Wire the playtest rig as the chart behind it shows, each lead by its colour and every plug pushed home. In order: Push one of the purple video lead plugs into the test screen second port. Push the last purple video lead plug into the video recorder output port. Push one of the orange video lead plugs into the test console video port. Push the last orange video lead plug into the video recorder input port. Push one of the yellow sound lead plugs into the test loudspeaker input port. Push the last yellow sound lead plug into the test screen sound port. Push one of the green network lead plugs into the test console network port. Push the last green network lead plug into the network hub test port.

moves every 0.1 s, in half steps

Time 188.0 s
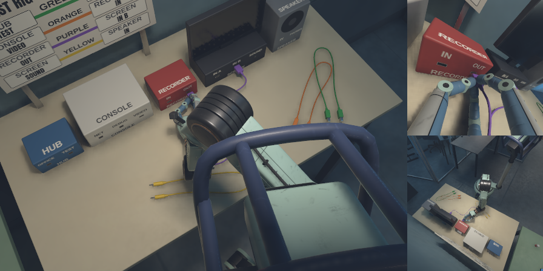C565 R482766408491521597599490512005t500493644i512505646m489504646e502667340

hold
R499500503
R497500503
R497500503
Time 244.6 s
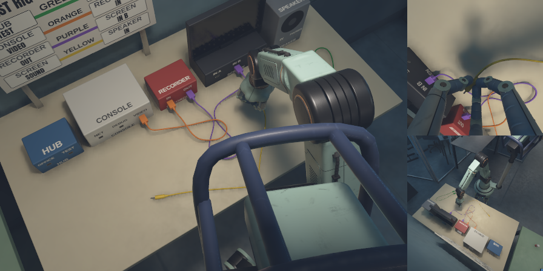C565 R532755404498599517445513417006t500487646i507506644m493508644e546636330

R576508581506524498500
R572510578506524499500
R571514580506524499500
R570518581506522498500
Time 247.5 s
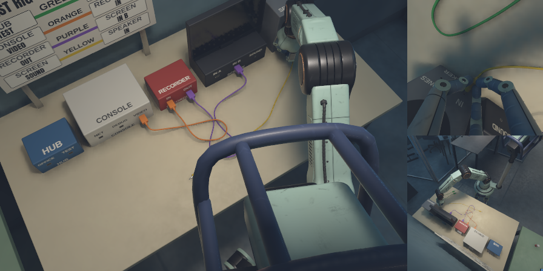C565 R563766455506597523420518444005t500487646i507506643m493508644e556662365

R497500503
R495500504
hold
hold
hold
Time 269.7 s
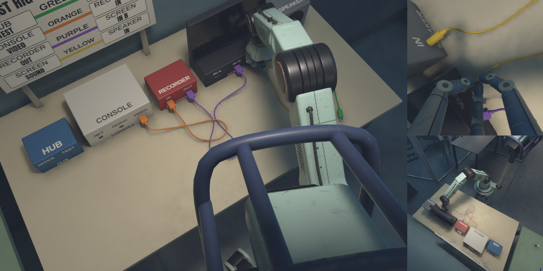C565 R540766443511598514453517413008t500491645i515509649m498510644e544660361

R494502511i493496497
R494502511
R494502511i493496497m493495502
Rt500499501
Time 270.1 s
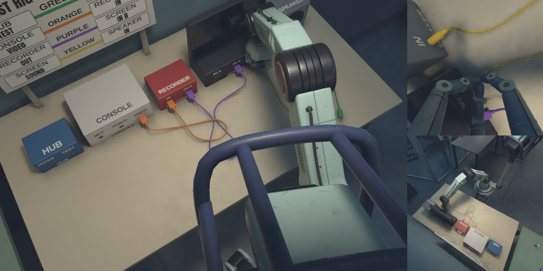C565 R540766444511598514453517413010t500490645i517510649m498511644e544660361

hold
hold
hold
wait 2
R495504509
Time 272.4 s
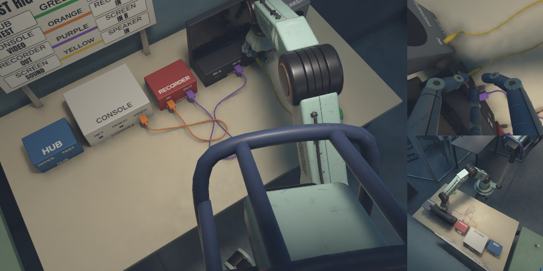C565 R538752443511598515453518414029t500478646i519511646m480511646e545654355

hold
hold
R505482491501500502500
R512466482499500507500
R523478477492500517500
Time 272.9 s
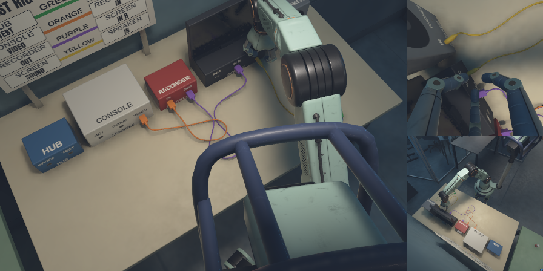C565 R539748441508599515453517413029t500478646i519511646m480511646e546651353

R527502482485502522500
R517518495487500516500m501500500
R506526504492500508500
R500518504497500503500
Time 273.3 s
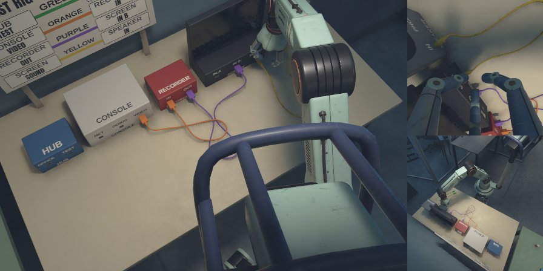C565 R543751439497600507451504413029t500478646i519511646m480511646e550653355

R501508502
hold
hold
hold
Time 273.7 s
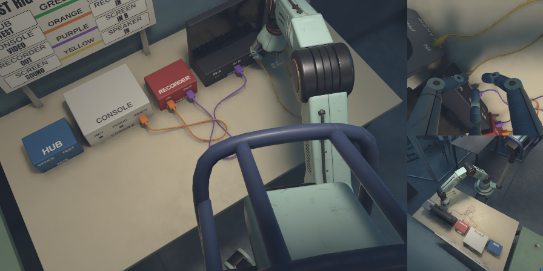C565 R543752439496600506451504413028t500478646i519511646m481511646e550653356

R496524502
R495546504
R495554504
R497550503
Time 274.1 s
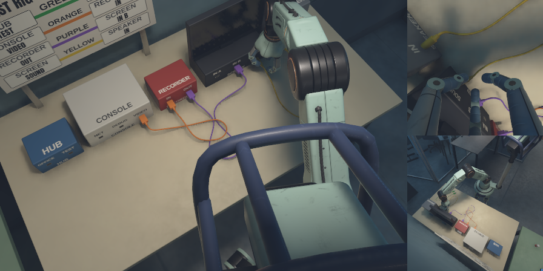C565 R542760439496600506451503413028t500478646i519511646m481511646e549656359

R498538501500500500500
R497528499
R498514501
hold
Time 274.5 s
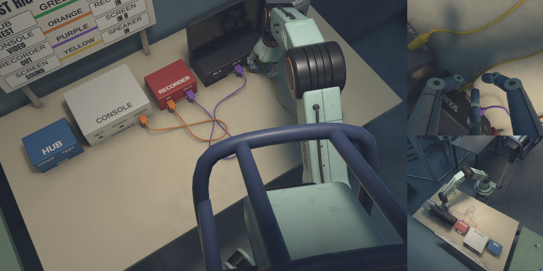C565 R542766440496600506451503413028t500478646i519511646m481511646e549659362

R500502500
hold
R500500500
hold
Rt500504500i497498500m503498500
R501502502
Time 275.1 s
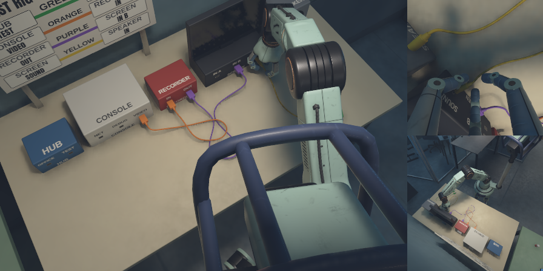C565 R542766440496600506451503413025t500480646i518511646m482511646e549659362

Rt500504500m504498500
R503502503t500504500i497498500m504498500
Ri497498500m503498500
R501502502t500501500i500499500m501499500
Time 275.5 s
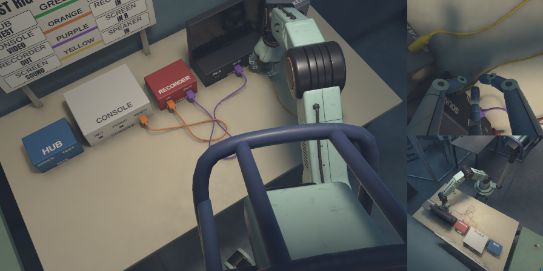C565 R542767440496600506451503413017t500484646i515509646m486508646e549660362

Rt500506498i493496497m508495496
Rt500501500i498499500m501499500
Rt500505498i494497497m506496497
R498500501t500512494i485492491m515491491
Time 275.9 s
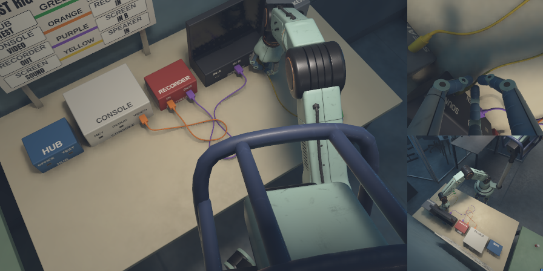C565 R542767440496600506451503413008t500488645i511506644m490506645e549660362

R496498502t500521487i474485481m526485480
R495498504t500522486i474485479m527484477
R494496507i478487482m525484479
R493496509500498500500t500518489i480489484m518484483
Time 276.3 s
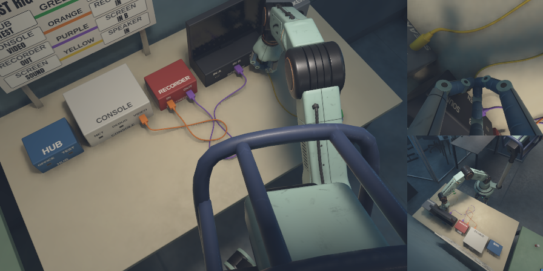C565 R541767441497600506451503413000t500492643i506502642m499506641e549660363

R492496512t500516490i481491486m516486486
R491498515t500515491i482492487m514486487
R492498517t500514492i483492489m513486489
R490498517t500513493i484493490m512487490
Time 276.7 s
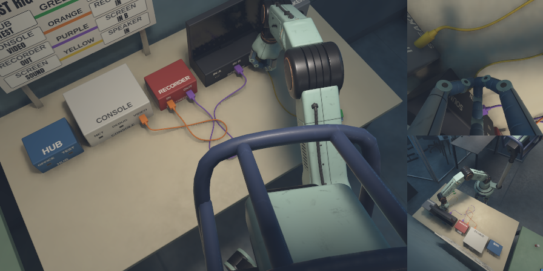C565 R541766443497600505452503412000t500492644i507502642m499507642e549661364

R489498515t500512494i486494491m511487491
R489498515t500510494i487495492m509488492
R490498513t500508496i489496494m506488494
Rt500506497i491497496m503489496
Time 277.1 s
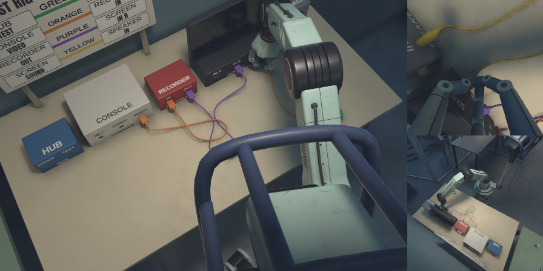C565 R540766443497600505452503412000t500493644i508502643m500510642e548662364

Rt500504498i493498497m501490498
Rt500503498i493498497m501492498
R494502507t500499499i497500498m497495500
R495502504t500491502i504505501m489499503
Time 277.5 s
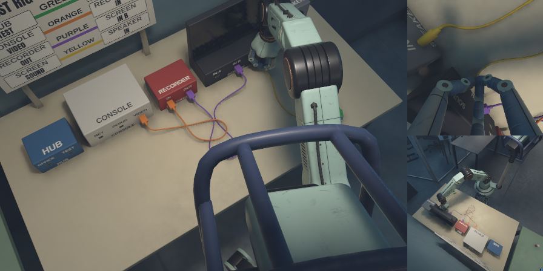C565 R540766443497600505452503412003t500492644i510504645m500510642e548662364

R496500502t500486502i509507501m483503504
R499498498t500486502i509507501m482504504
R502490495t500491501i508506501m487502502
R505480496t500497501i504503501m494500501
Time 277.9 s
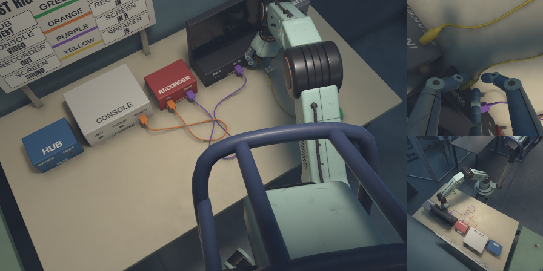C565 R540765443497600506452503412028t500478646i519511646m482512646e548661363

R506470498i501501500
R506460498
R505452496i499499500
R503452497
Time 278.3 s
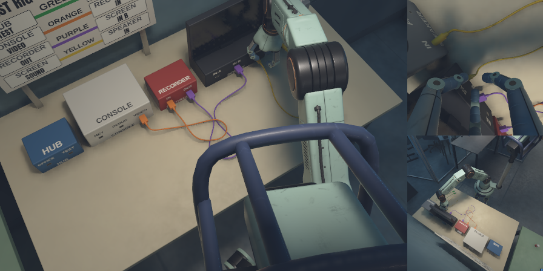C565 R541755442496600506452504412030t500477647i520512646m480511647e549657360

R502468499
hold
hold
hold
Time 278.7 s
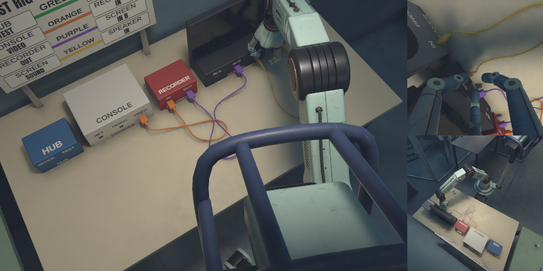C565 R541753442496600506452503412029t500477647i519511646m480511647e549656359

R506482493499506498500t500503499i497499499m503498499
R513464486499514498500t500507498i492496497m508495497
R520460481497526497500t500503499i497498499m504498499
R525464478494538496500t500499501i501500501m499501501
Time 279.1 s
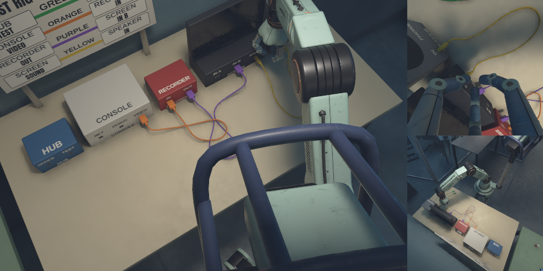C565 R544747440498600505443503418019t500482646i515509645m485508645e550653356

R530470478489546494500t500497501
R533478480487552490500
R532486482486554488500
R532488484486554488500i501501500
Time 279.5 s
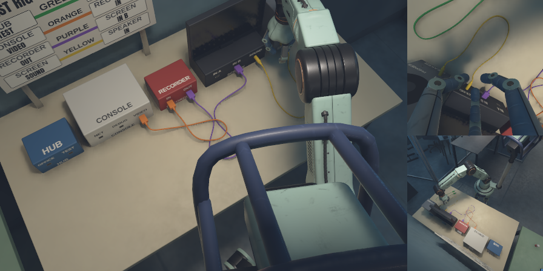C565 R552741434506600495414502449025t500479647i517510646m482510647e551652355

R534492483486554487500
R535496481487554484500
R534502483488552483500
R535504485488552481500
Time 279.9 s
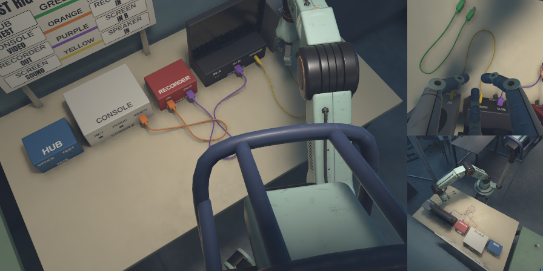C565 R560740430512598482401510486026t500479647i518511646m482510647e553654358

R535506485487552480500
R533508486488550477500
R532510484490550476500
R532512482489550474500
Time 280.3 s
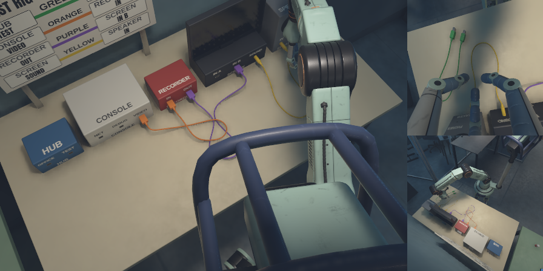C565 R567742427519593468406527523026t500479647i518511646m482510647e555659362

R530516483489550474500
R530520483488548472500
R532520482489546470500
R533522481488544468500
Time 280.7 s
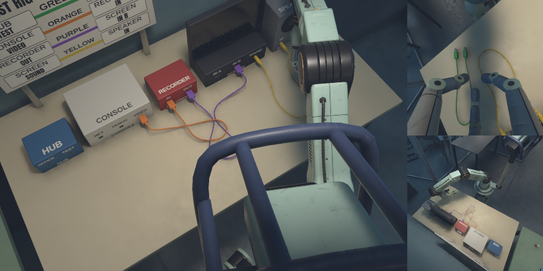C565 R574746422524585453428548550026t500479647i518511646m482511647e556666368

R535526481488544466500
R535530481488542466500
R534536479488540466500
R533542475486538467500
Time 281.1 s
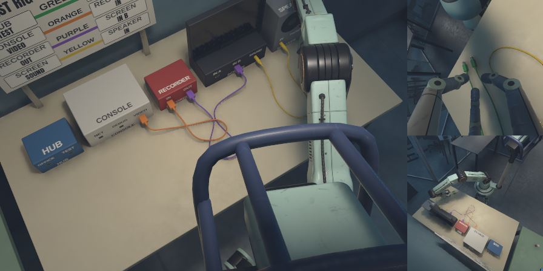C565 R582753417527573437462568563026t500479647i518511646m482511647e560675374

R528544475484530472500
R526544474484520478500
R517538478488512488500
R508526483492506497500
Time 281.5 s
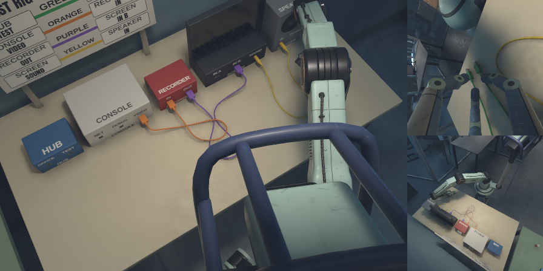C565 R586761412526563427480578559026t500479647i518511646m482511647e562685379

R503514492
R501506497498500501500
hold
hold
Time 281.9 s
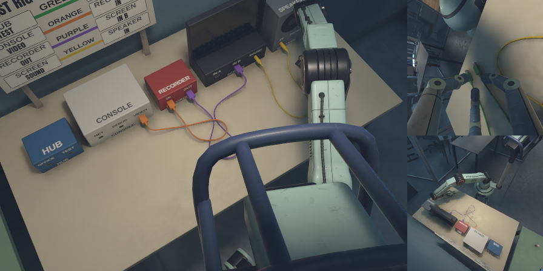C565 R587762411526562426480579558026t500479647i518511646m482511647e563686380

R502508488
R507516475500498500500
R512520467
R514522466
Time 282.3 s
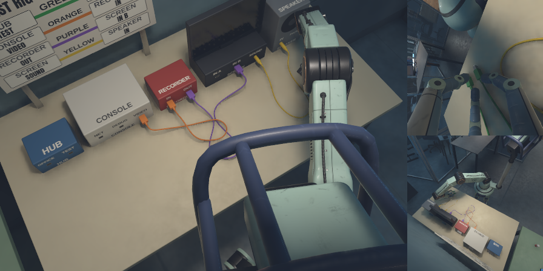C565 R588765406526562426479579558026t500479647i518511646m482511647e563683378

R511522469
R507520475
R506516482
R504514489
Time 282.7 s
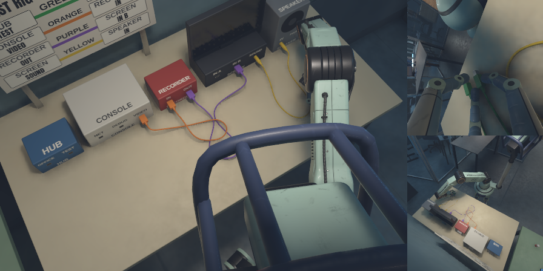C565 R590769401526562426479579558026t500479647i518511646m482511647e563681377

R502510495
hold
hold
R500500500t500506500i495497500m505497500
Rt500511500i491495500
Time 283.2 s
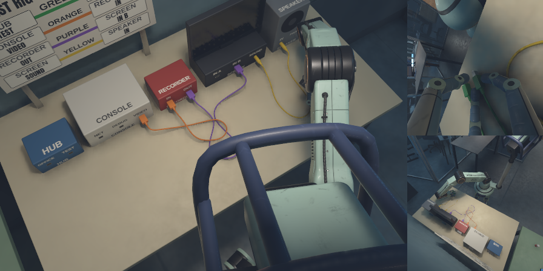C565 R590771400526562426479579558024t500480647i518510646m483510647e564681377

R500502500t500505500m505497500
Rt500505500i496497500m505497500
Rt500501499i497499498m505498498
Rt500505497i493497495m509496495
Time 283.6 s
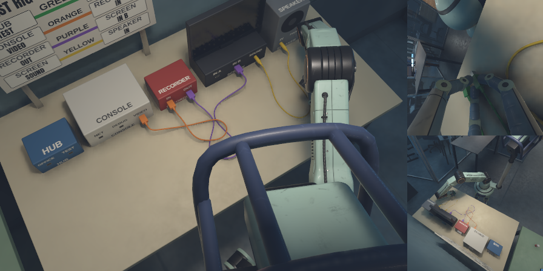C565 R590771400526562426479579558012t500488646i513506647m486507648e564681377

Rt500508495i488494492m513493492
Rt500508496i486494492m514493492
Rm513495493
Rt500503498
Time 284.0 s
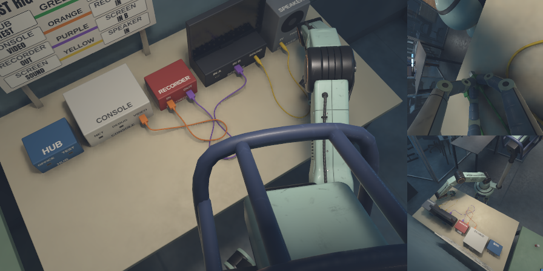C565 R590771400526562426479579558006t500493643i513504645m488504646e564681377

hold
R498500501t500502499m513496493
R498502501
hold
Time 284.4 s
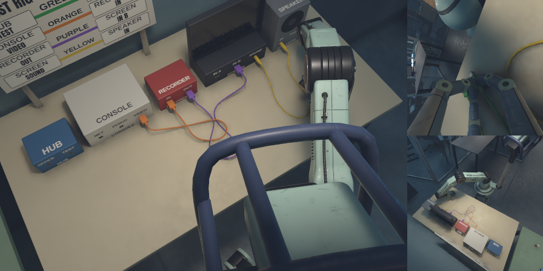C565 R590771400526562426479579558006t500493643i513504645m488504645e563681377

R501502502i486497493
hold
R500502500
hold
R498500501
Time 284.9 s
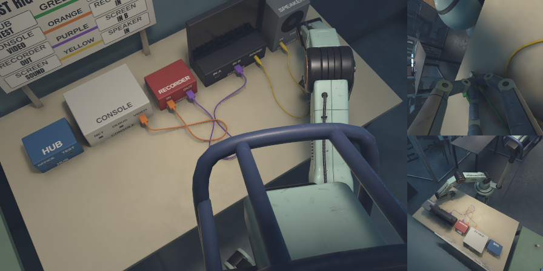C565 R590772400526562426479579558006t500493643i513504645m488504645e563682378

R498494501
R498488501m513497493
R500482500
R500476500
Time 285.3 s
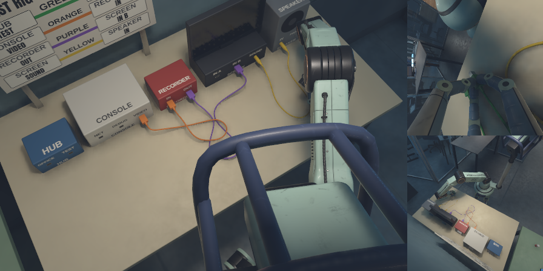C565 R590769401526562426479579558006t500493643i513504645m488505645e563680377

R502470499i485497493
R502470499
R502480499i485498493
hold
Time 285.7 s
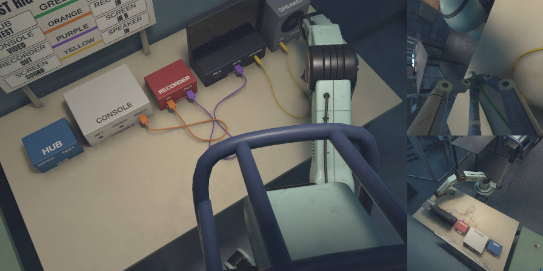C565 R590764400526562426479579558006t500493643i513504645m488505645e563677375

hold
hold
R491486493500498500500
R480472483498496501500
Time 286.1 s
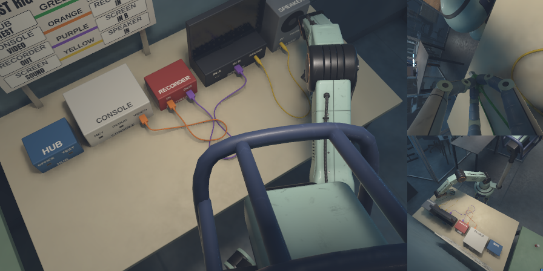C565 R589762400527562426479579558006t500494643i513504645m488505645e563676375

R464468467494492501500
R448472455490488502500m514497494
R424478445486482502500
R406484438482476503500
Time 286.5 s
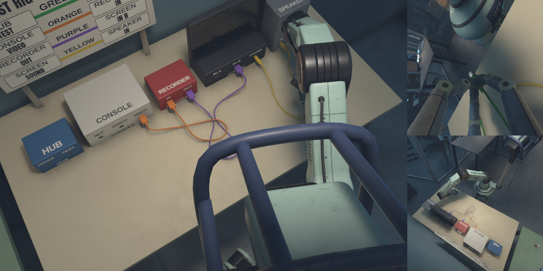C565 R578756391533557425473582550006t500494643i513504645m488505646e554667369

R400490439482472503500m514497493
R397490442486472504500
R397488446497474508500
R397490448510480513500i484498492
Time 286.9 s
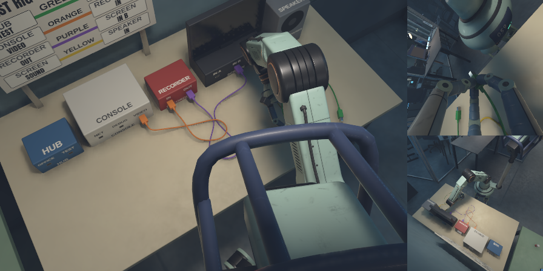C565 R556754378548552429461585536006t500494643i513504645m488505646e539661361

R399492452524492520500
R400492456535502526500
R411494464539510529500
R420496471539514531500
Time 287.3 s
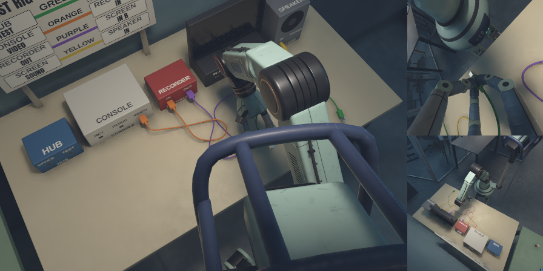C565 R535753368539574445448567553006t500494643i512504645m488505646e535647344

R429498476537520530500
R433498475535524531500
R431498477535526531500
R431498477534528529500m515497493
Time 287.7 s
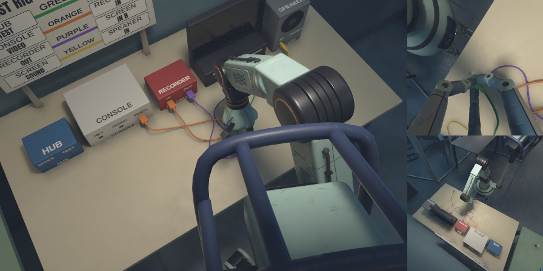C565 R520753363513592463446538575006t500494643i512504645m488505646e540637329

R433498476530530529500t500501500
R433498476530532529500
R431500477528532529500
R432502479526534530500
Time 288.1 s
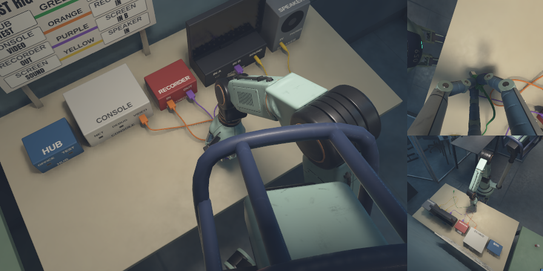C565 R504754358488598484460510591006t500494643i512504645m488505646e545631316

R430502480526536530500
R429500481523536529500
R423502478523536527500
R421506477521536528500
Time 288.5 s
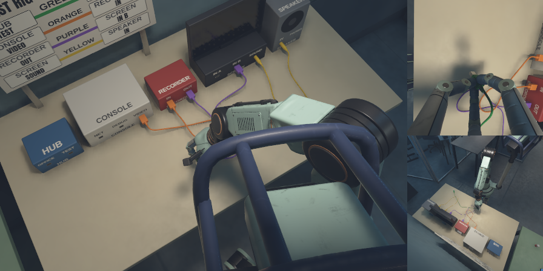C565 R488754354468594508486487598006t500494643i512504645m488505646e548629309

R429504481517532525500
R435502486516530522500i484498492
R433502485515528520500m515497492
R433504485516528517500
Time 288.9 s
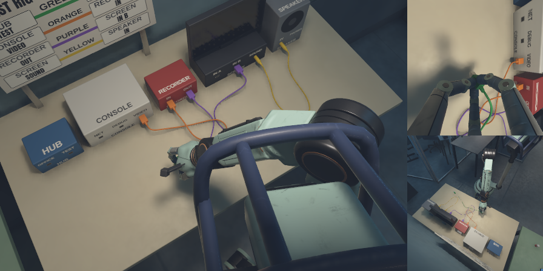C565 R474756351457586527511475596006t500494643i512504645m488505646e544630310

R423506487519534518500
R415506489521538519500m515497493
R411510490524538520500
R414512493527538521500
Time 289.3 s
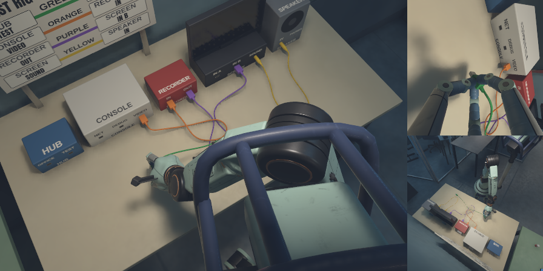C565 R456757349457575551539464585006t500494643i512504645m488505646e527636311

R422514496528540520500i484499492
R428514500528540520500
R433512507527540521500
R436512512527540521500m515498493
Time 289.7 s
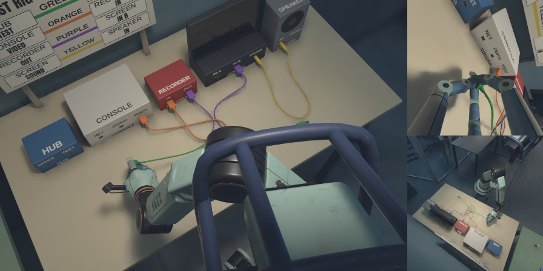C565 R441759350467556576567458561005t500494643i512505645m488505646e505649307

R440512517527540521500t500500499
R443514520525540524500
R449516524522540525500
R453518527522538525500t500500501
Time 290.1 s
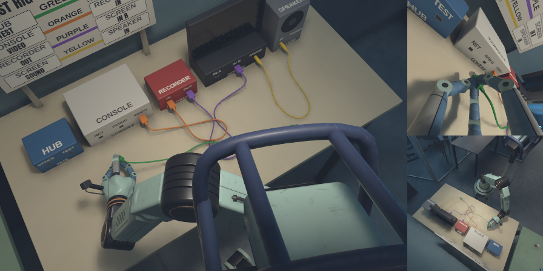C565 R429762355485537592588463530006t500494643i512504645m488505646e487666303

R456516530520538526500t500503499i488495494m513495493
R461512532518536527500
R467508534513530525500
R469508535509524520500i487497493
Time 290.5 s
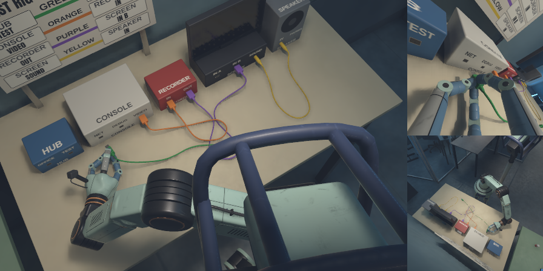C565 R421764362505525597598480500005t500494643i513503645m488504645e477685304

R475506528506514515500
R483506522504506509500
R490502513i487498494
R495500504501500502500
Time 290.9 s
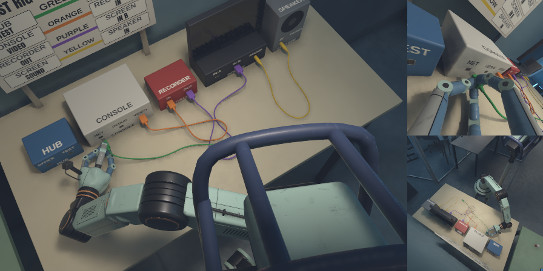C565 R417765367511523597599487492005t500494643i512503645m487504645e475692306

hold
hold
Rm513497494
Ri486498494
hold
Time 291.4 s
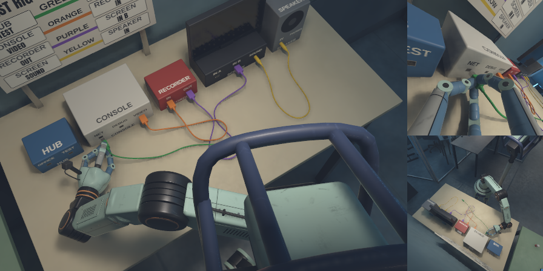C565 R417765367511522597599488492005t500494643i512504645m487504645e475693306

R496502502
R495504504502500499500
R495502504
R495502504
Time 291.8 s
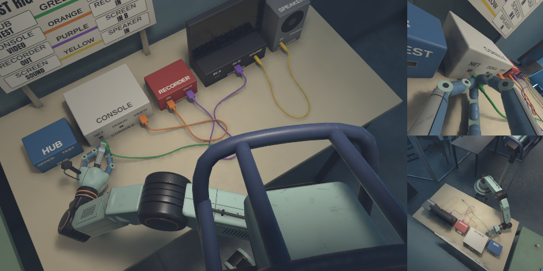C565 R416766368511522597599487492005t500494643i512504645m487504646e474694306

Ri486498493
hold
hold
R498500501
